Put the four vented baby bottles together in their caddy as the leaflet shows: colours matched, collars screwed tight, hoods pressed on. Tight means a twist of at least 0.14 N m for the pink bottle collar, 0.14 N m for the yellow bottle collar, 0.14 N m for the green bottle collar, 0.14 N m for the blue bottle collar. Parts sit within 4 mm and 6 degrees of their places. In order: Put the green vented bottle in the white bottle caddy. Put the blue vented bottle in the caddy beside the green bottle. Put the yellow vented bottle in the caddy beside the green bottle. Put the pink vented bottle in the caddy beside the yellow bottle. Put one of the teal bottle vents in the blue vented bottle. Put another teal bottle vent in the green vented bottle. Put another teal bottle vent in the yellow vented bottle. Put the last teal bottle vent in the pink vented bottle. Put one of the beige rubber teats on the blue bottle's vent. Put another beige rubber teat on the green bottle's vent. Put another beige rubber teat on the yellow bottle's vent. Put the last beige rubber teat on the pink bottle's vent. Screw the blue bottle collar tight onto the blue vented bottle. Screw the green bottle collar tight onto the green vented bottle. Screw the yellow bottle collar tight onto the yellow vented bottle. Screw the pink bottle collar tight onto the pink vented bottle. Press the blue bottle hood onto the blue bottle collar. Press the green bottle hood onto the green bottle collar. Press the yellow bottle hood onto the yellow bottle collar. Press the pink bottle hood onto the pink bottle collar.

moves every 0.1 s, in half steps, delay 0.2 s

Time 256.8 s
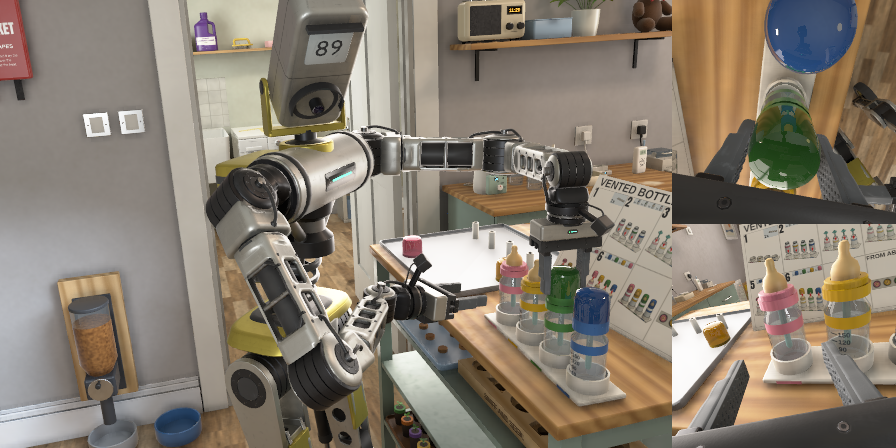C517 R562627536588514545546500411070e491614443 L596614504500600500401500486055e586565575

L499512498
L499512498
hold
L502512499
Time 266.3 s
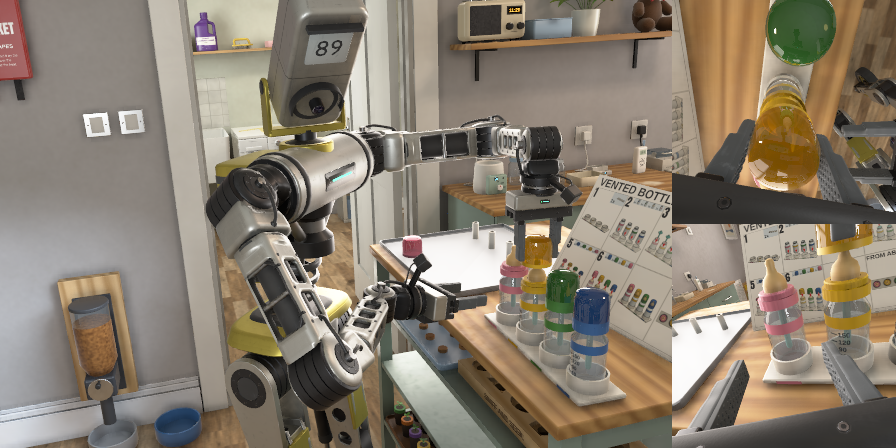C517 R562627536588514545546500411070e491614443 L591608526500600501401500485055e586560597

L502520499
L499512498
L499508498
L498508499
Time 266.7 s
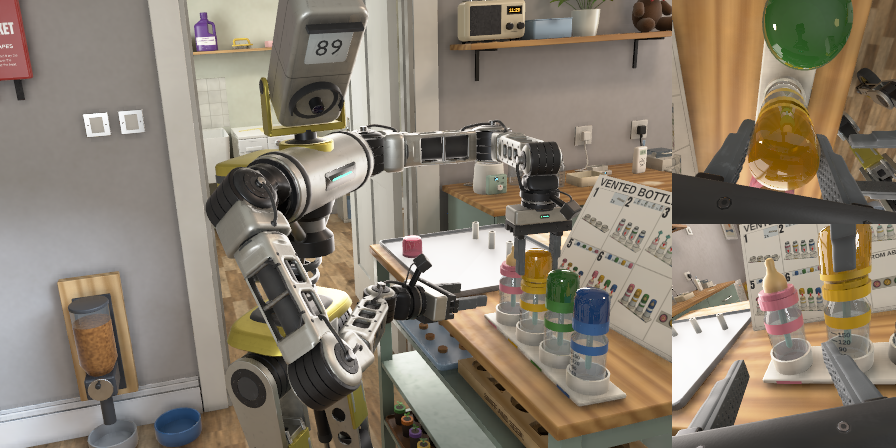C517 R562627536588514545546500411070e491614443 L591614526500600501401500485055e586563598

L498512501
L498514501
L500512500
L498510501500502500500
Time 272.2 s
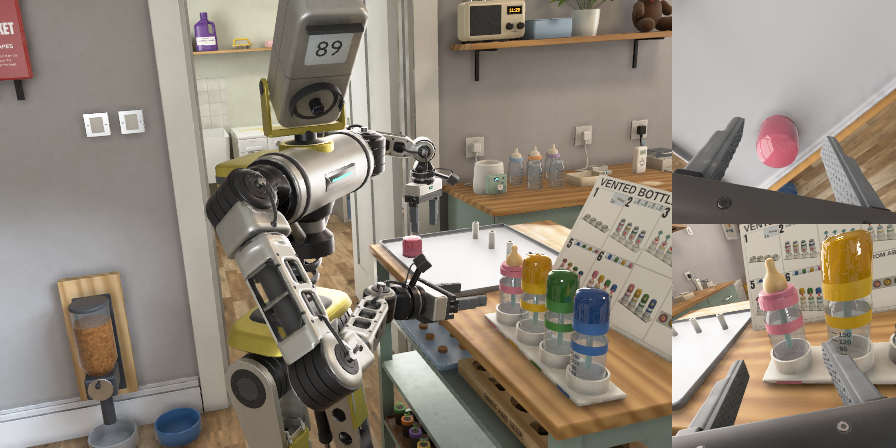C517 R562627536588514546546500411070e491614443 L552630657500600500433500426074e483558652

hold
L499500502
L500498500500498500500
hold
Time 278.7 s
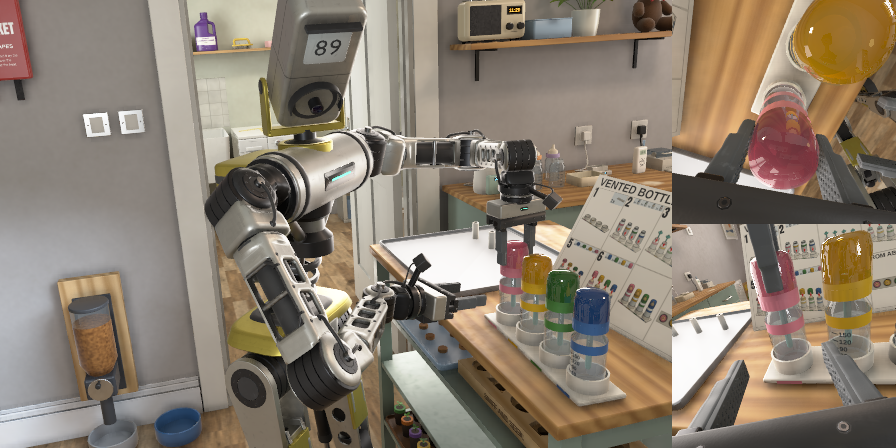C517 R562627536588514546546500411070e491614443 L586615547500600500408500460055e578571618

L500494500
L498490499
L498490499
hold
hold
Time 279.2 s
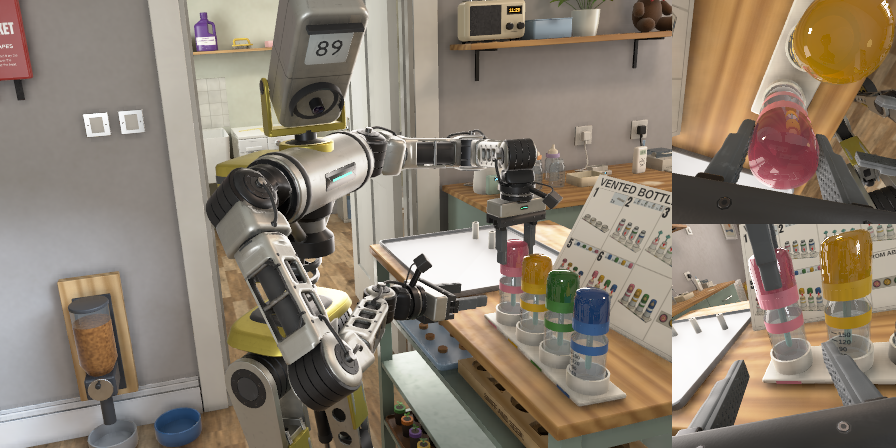C517 R562627536588514545546500411070e491614443 L586615547500600500408500460055e578571618

hold
R481488493500500500530 L500504500
R465474485 L500508500
R459470480 L500506500
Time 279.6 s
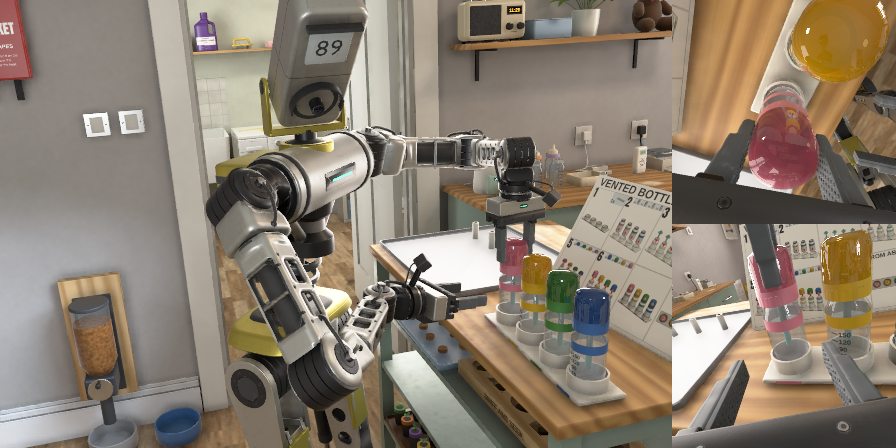C517 R562627536588514545546500411070e491614443 L586614547500600500408500460055e578570618

R459470480 L500502500500500500514
R461472480
R464476483 L500496500
R478486489 L500478500
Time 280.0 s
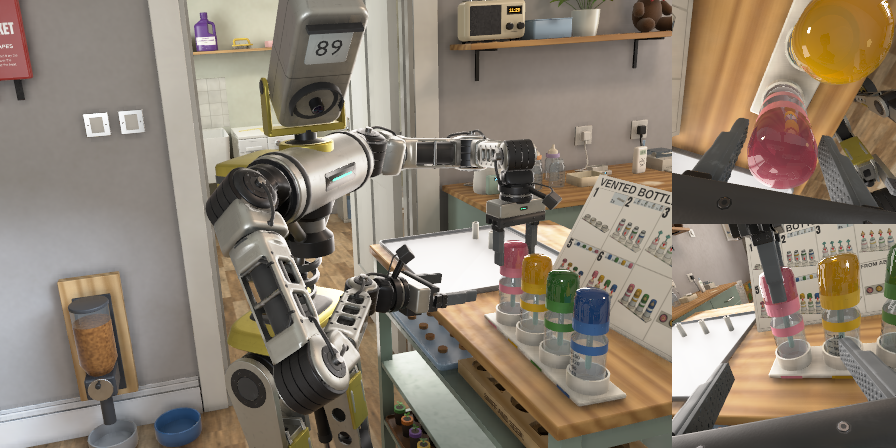C517 R553620532588514546546500411100e487612438 L586615547500600500408500460069e578571618

L500454500
L499432498
R500500500 L499418496500500500531e509458489
L498414499e506436490
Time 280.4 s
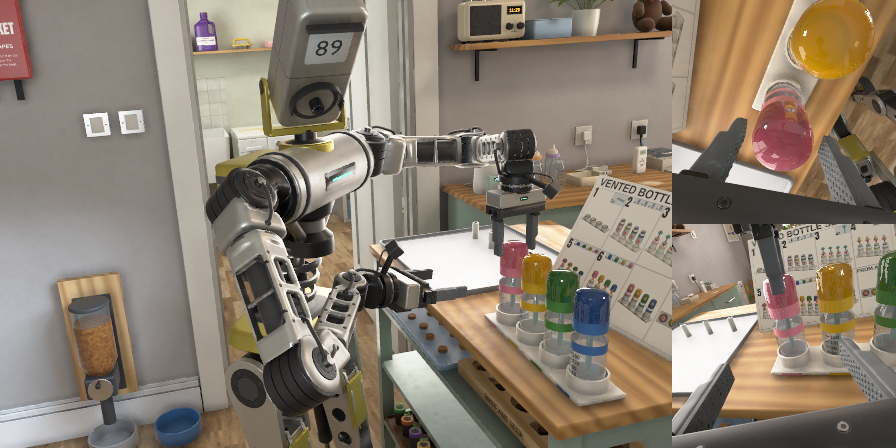C517 R549618530588514545546500411100e484611435 L586608547500600500408500460069e578569618

L498416501e502434493
L499432502e499448496
L501450502e498462494
L502474501e499478496
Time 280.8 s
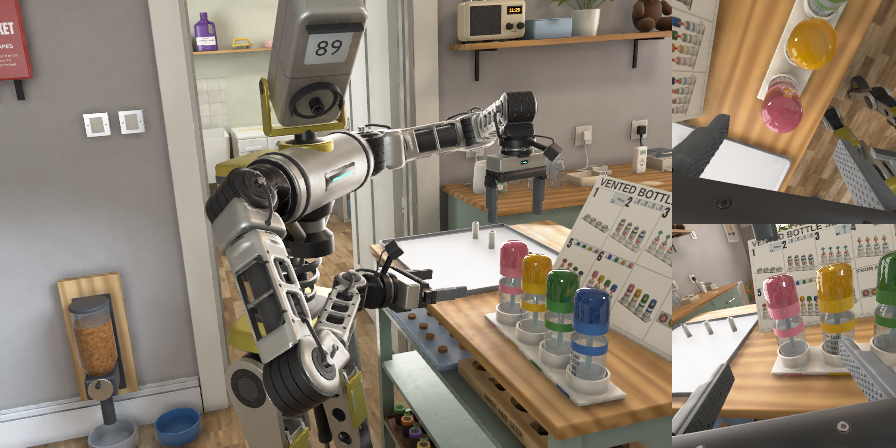C517 R549618530588514545546500411100e484611435 L586590547500600500408500460100e580558616

hold
L500500500
hold
hold
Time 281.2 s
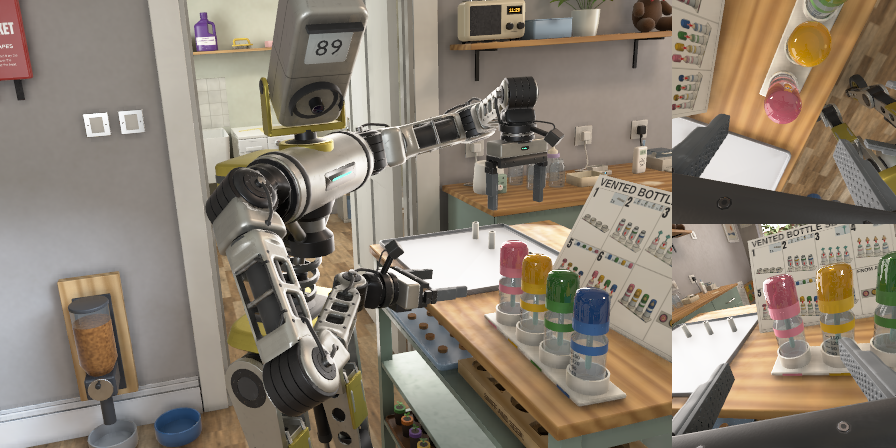C517 R549618530588514545546500411100e484610435 L586585547500600500408500461100e579553615

hold
hold
hold
hold
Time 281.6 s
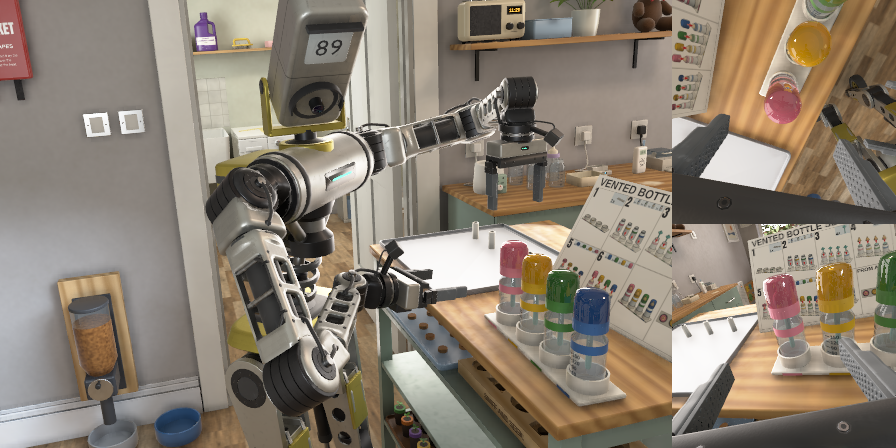C517 R549618530588514545546500411100e484611435 L586585547500600500408500461100e579553616

hold
hold
hold
hold
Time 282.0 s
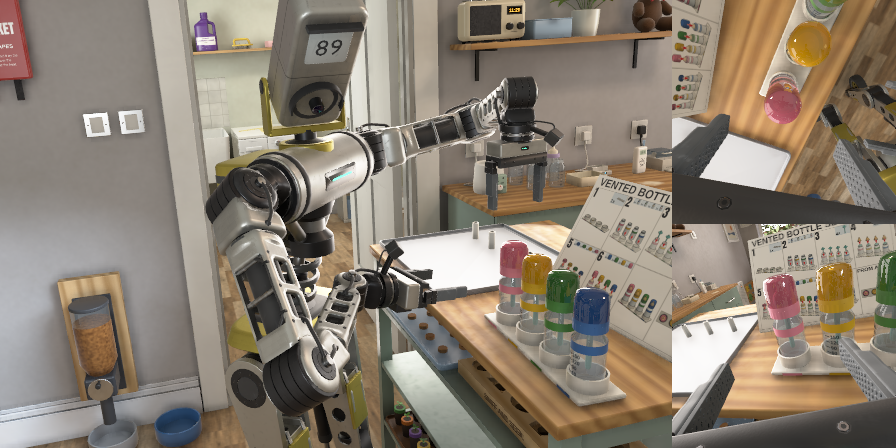C517 R549618530588514545546500411100e484611435 L586585547500600500408500461100e579553616

done
